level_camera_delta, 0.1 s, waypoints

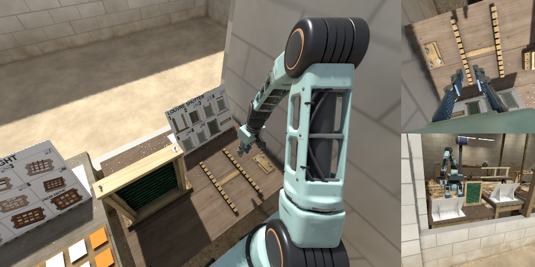R 220 734 455, 1 100 -1, -83 0 -55, 30. Base. Camera 948, 1 79 61, 100 -1 0

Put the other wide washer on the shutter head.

R567567531502500501500 B499500500
